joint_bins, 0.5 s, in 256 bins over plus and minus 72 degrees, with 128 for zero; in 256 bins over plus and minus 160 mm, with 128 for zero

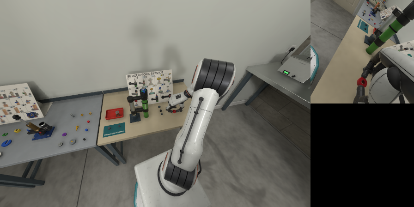R joints 45 27 108 15 78 -158, 454 -233 819, 1 -1 -100, 36 93 0, 12, tips 24 43 155, 25 88 157, 9 64 89, -15 61 79, -31 60 72. Torso joints 455. Base. Head -23 48. Camera 14 124 1521, 62 -26 -74, -39 -92 0

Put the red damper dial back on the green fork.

119 107 126 120 146 142 0 128 128 128 128 128 128 128 128 128 128 128 128 128 128 128 128 128 128 128 128 128
